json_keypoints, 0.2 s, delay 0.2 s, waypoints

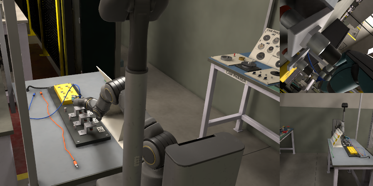R 727 94 1001, 95 -29 -12, 29 96 0, 7, tips 12 28 105, 18 47 105, 4 47 105. Base. Camera -624 437 1702, 80 -41 -43, -44 -90 5
{"arm": {"points": [613.5, 128.7, 1015.2, 723.4, 80.8, 1000.7, 731.3, 106.6, 1000.7], "thumb": [12.3, 27.5, 104.9], "index": [17.6, 46.8, 105.1], "middle": [3.9, 47.4, 105.4]}, "base": [0.0, 0.0, 0.000]}

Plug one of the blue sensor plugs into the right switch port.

{"arm": {"points": [613.4, 128.8, 1014.8, 724.3, 84.3, 1000.3, 730.2, 103.4, 1000.4], "thumb": [15.3, 50.5, 95.9], "index": [16.9, 35.4, 99.9], "middle": [3.9, 39.0, 101.0]}, "base": [0.3, 0.2, -0.001]}
